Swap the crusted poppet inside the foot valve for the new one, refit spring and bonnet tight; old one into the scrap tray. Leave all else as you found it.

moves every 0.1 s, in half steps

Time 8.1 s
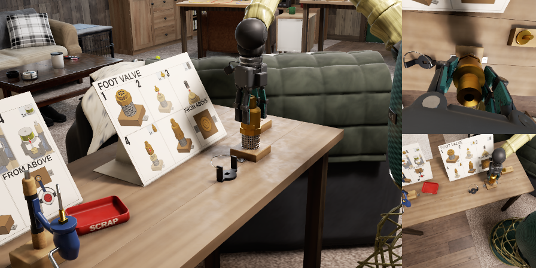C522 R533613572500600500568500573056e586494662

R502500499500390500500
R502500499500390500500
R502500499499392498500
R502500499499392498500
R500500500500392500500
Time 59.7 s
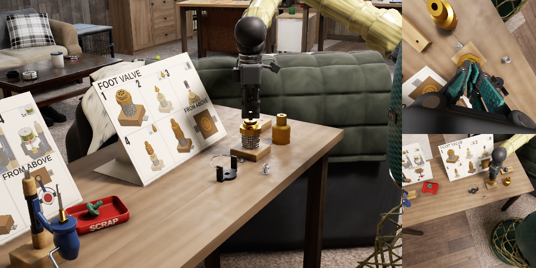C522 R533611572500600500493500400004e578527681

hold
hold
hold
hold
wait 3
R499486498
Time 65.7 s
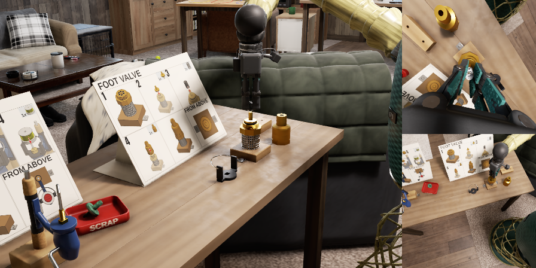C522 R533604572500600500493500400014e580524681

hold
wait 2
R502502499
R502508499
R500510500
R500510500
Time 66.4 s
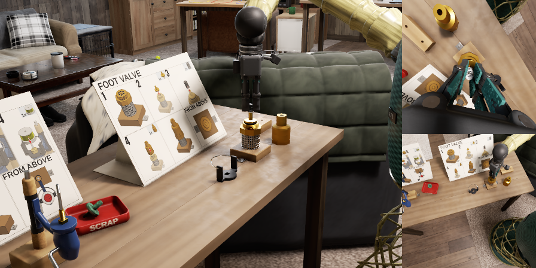C522 R533605572500600500493500400014e580524681

R500510500
R502510499
R499510498
R499510498
R500510500
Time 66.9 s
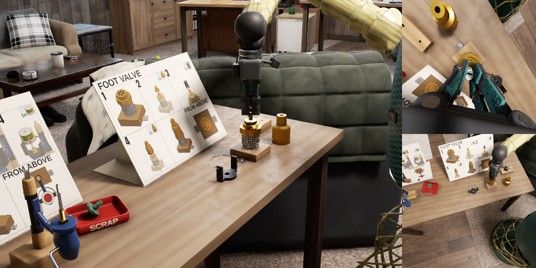C522 R533608572500600500493500400014e579525681

R502508499
R502508499
R500510500
R500510500
R500508500
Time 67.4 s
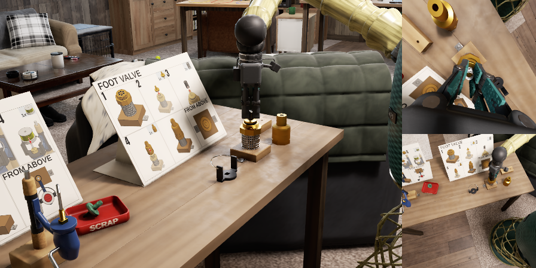C522 R533611572500600500493500400014e578526681

R499506498
R500500500
hold
hold
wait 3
R500500497500500500530
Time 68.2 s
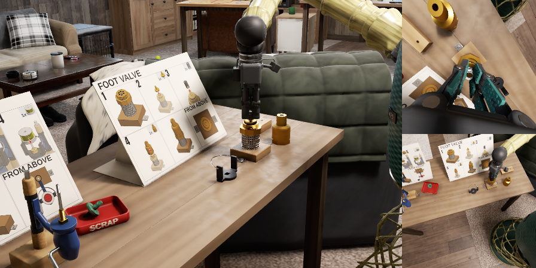C522 R533611572500600500493500400014e578526681

hold
hold
hold
hold
hold
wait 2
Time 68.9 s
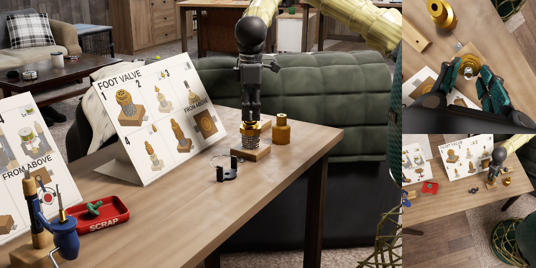C522 R533611572500600500493500400044e578526681

R500484500
R500468500
R504456502
R510456508500500500530
R533470526
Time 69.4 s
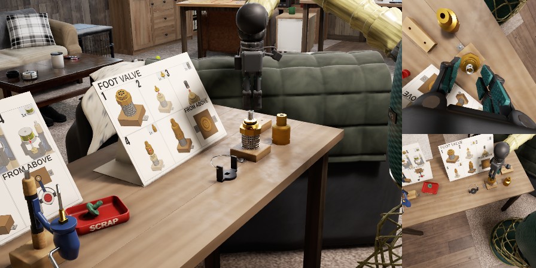C522 R535602574500600500493500400054e582523682

R555490544
R570508558
R574522563
R574536560
R569544557
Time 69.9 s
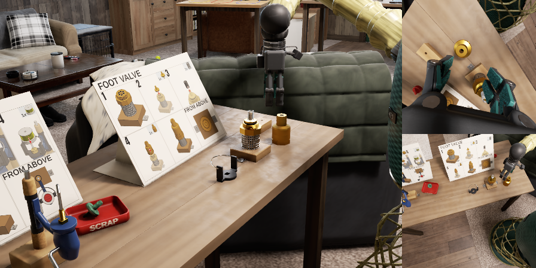C522 R553607590499600500493500400074e599530698

R551548542
R532544524
R514530510
R507514503
R503506500
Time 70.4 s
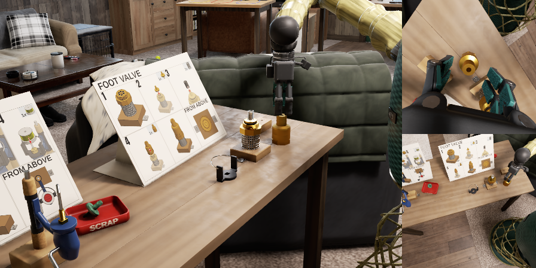C522 R559615595500600500493500400074e607537704

hold
hold
hold
R499514498
R499532498e488518501
R499558498
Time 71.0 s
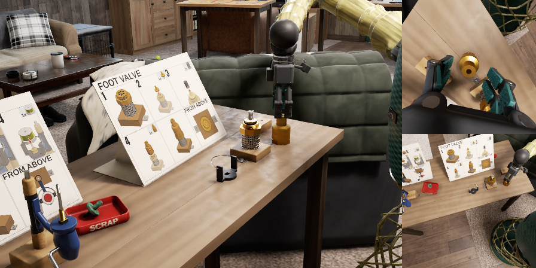C522 R559619595500600500493500400074e605539704

R500576500
R502572499
R502554499
R502532499
R500516500
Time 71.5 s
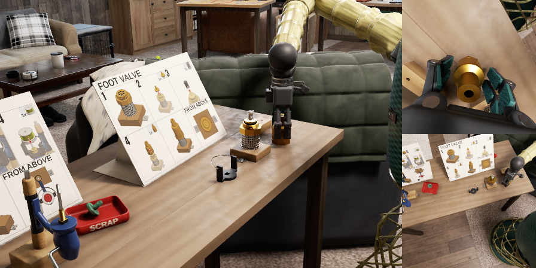C522 R559634595500600500493500400074e601544703

hold
hold
R502500499500500500471
hold
hold
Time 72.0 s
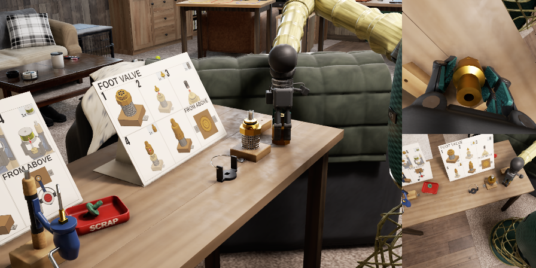C522 R559635595500600500493500400055e601545703

hold
hold
hold
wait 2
R499484498
R498466497
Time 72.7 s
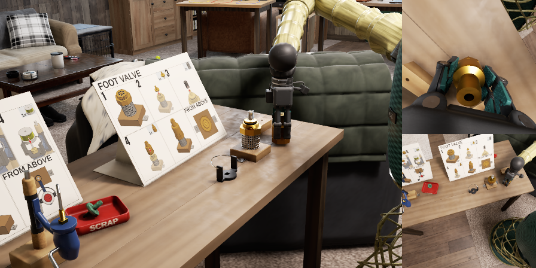C522 R559633595500600500493500400055e601544703

R493436493
R485412486e504468492
R475406478e493458483
R465408471e481450472
R456412462
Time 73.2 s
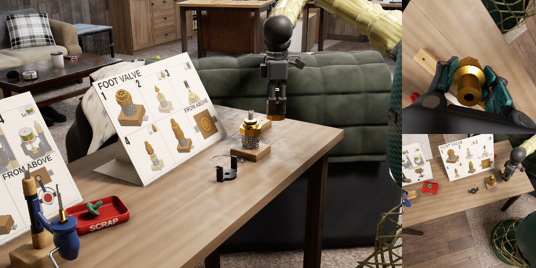C522 R553611590500600500493500400055e600534700

R450420457
R444428451
R438438446
R437456444
R440480449
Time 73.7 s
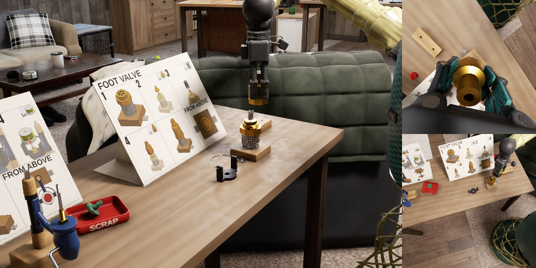C522 R537595576501600500493500400055e588521686

R459516465
R477546482
R494556495
R500550500
R503534500
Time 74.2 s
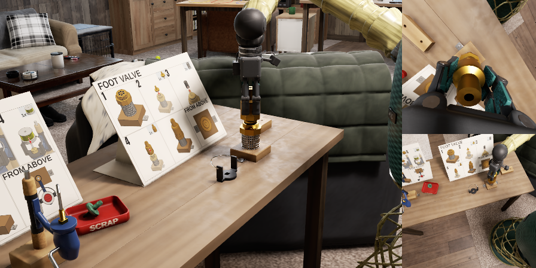C522 R533607572501600500493500400055e580523681

R502516499
R502504499
hold
R500498500
hold
hold
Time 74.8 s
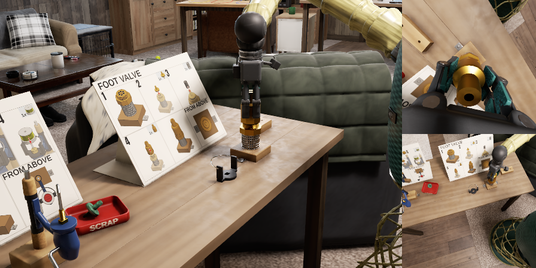C522 R533608572500600500493500400055e579524681

R500502500
R500506500
R502508499
R502508499
R502508499
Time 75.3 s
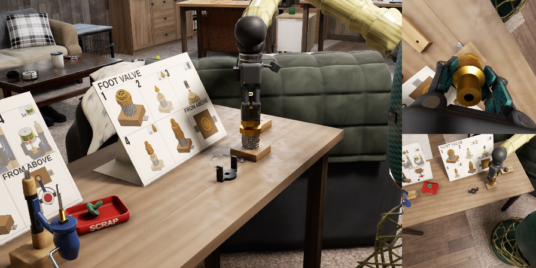C522 R533611572500600500493500400055e578525681

R500506500
R500498500
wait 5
R499500498
R499502498501508502500
R499502498501544502500
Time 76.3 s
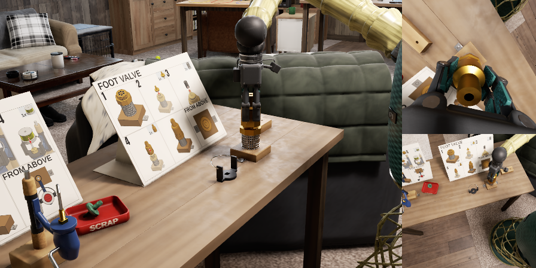C522 R533611572500600500491500400055e578525681

R497502500500582500500
R497502500500602500500
R497502500501608502500
R499502498503608500500
R499502498503608500500
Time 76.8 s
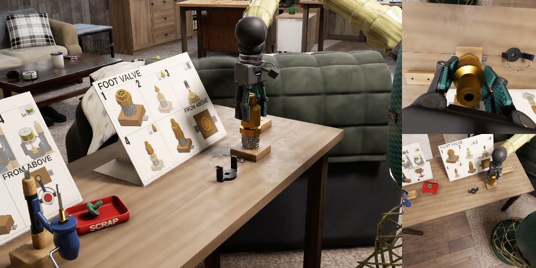C522 R533611572500600500417500443055e580518678

R497502500502610499500e504472485
R497502500500610500500
R498502501500610500500
R497502500502608499500
R497502500502608499500
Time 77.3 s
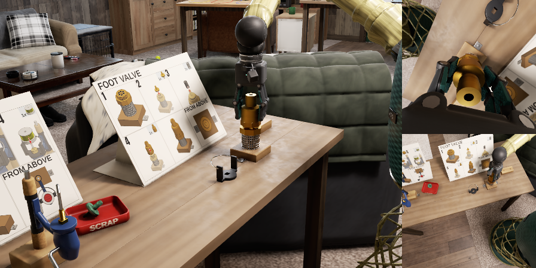C522 R533611572500600500408500540055e582509673

R499502498502608499500
R499502498501610502500
R498500501501610502500
R498500501503610500500
R498500501503608500500e509456464
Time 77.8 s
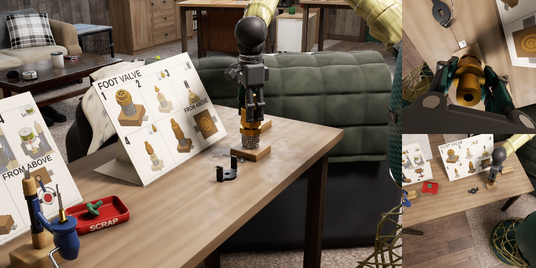C522 R533611572500600499485501599055e585497666

R499500498503608500500
R499500498503608500500
R499500498503608500500
R498500501503610500500
R498500501503608500500
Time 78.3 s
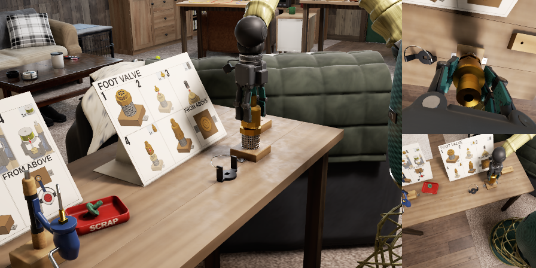C522 R533611572500600499576501565055e589485654

R498500501503608500500
R497500500503608500500
R497500500503608498500
R497500500503608498500
R497498500502602499500
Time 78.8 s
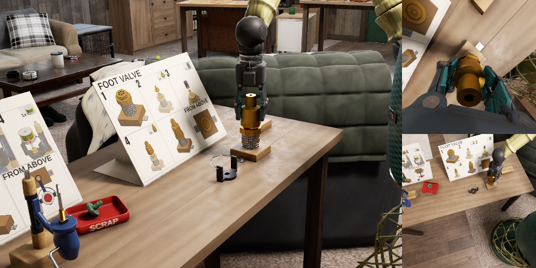C522 R533612572500600499596500471055e594470634

R498498501503566500500
R498498501503526500500
hold
hold
R500498500500500500500
hold
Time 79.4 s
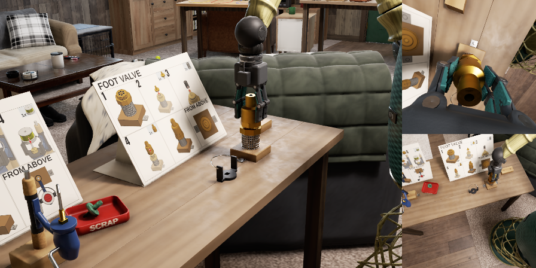C522 R533612572500600500582500443055e596466626

hold
hold
R500498500500500500500
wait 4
R500500500500496500514
R498500501500488500510
R498500501500452500500
R500500500500416500500
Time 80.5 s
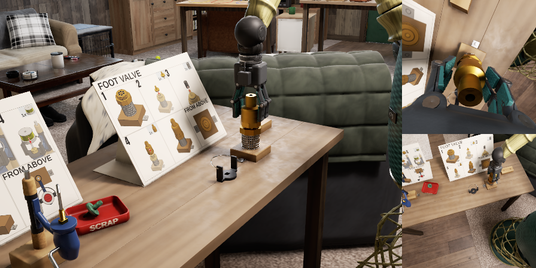C522 R533612572500600500590500457065e595468630

R500502500500398500500
R500502500500394500500
R499500498500396500500
R502500499500396500500
R502502499500394500500
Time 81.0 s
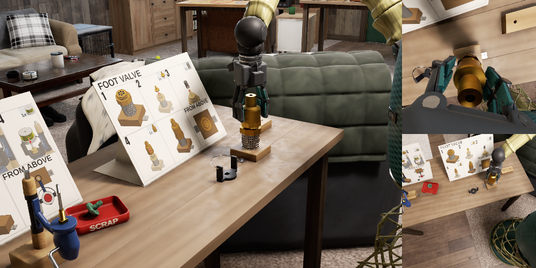C522 R533612572500600500587500550065e590482650

R500502500499394498500
R500500500499394498500
R500500500500396500500
R502500499500396500500
R500500497500396500500
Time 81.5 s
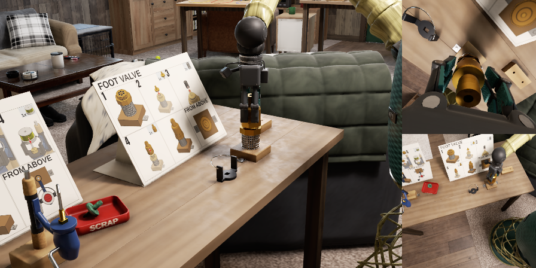C522 R533612572500600501506499600065e585496664

R499500498499394498500
R500502500499394498500
R502502499499394498500
R502500499500396500500
R500500500500396500500
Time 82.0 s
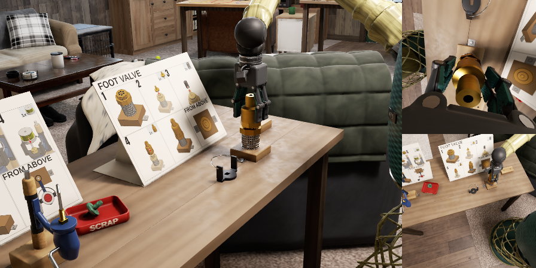C522 R533612572500600501420500560065e582507672

R499500498500396500500
R499500498499394498500
R502500499499394498500
R500500500500394500500
R500500500500394500500
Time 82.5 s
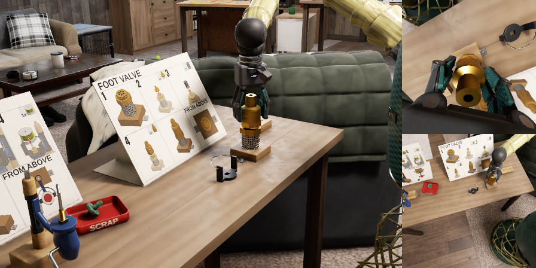C522 R533612572500600500406500467065e580516677

R502500499499396498500
R499500498499396498500
R500500500500394500500
R499500498500394500500e492532513
R502500499500394500500
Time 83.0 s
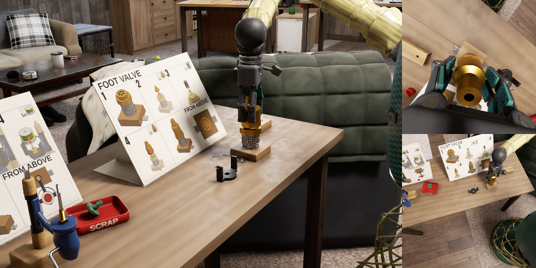C522 R533612572500600500475500403065e578524680

R500502500500402500480
R500500500500436500500
R500500497500474500500
R502500499500496500500
R502500499500510500500
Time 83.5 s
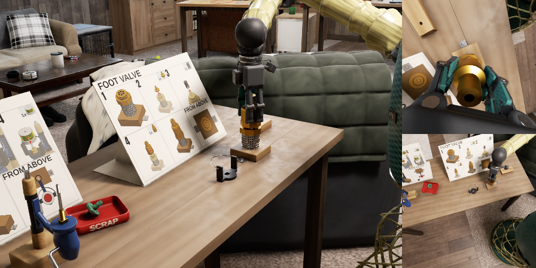C522 R533612572500600500524500403056e577528681

R502500499500546500500
R502500499500584500500
R502500499500602500500
R502500499500608500500e506478491
R502500499500608500500
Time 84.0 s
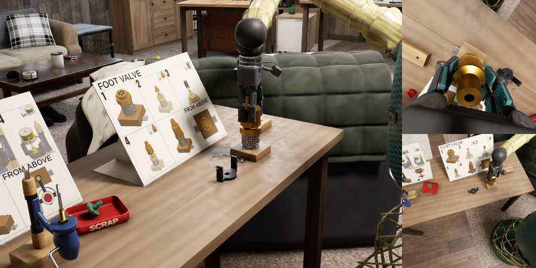C522 R533612572500600500454500411056e579523680

R502500499500608500500
R500500497500608500500
R500500497500606500500
R499500498500606500500
R499500498500606500500e506470484
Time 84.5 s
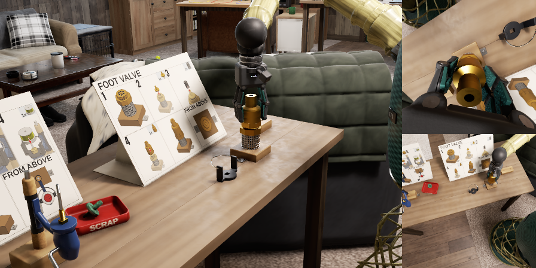C522 R533612573500600500400500490056e581515676

R498500497500606500500
R498500497500606500500
R498500497500606500500
R496500498500606500500
R496500498501608502500e509462474
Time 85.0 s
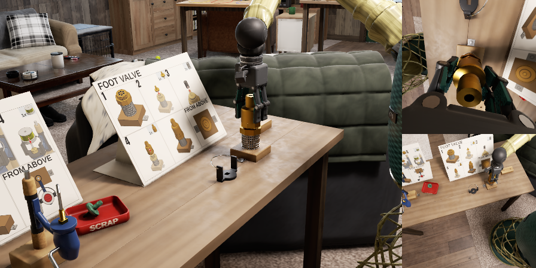C522 R533612572500600500437500578056e583505671

R496500498501606502500
R496500498503606500500
R496498501503606500500
R496498501503606500500
R496498501503606500500
